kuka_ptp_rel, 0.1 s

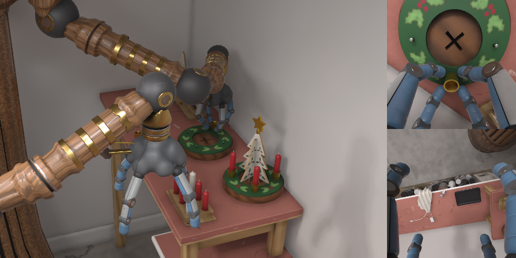R joints 23 73 -66 98 75 -116 -22, 677 -41 343, 0 0 -100, 0 100 0, 195, tips 0 -110 179, 109 0 179, 0 109 179, -109 0 179. L joints 14 70 102 100 -68 -82 -60, 332 761 58, 0 0 -100, -55 -84 0, 41, tips 0 30 179, 29 0 179, 0 -30 179, -30 0 179. Torso joints 457. Base. Camera 1312 -848 1147, -48 72 -51, 82 57 3

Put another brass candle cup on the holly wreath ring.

L: PTP_REL {A1 -0.04, A2 0.21, A3 -0.30, A4 0.27, A5 -0.24, A6 -0.32, A7 -0.07}
L: GRIP(42.7)
L: SET_index({index_x 1.1, index_y 0.0, index_z -0.3})
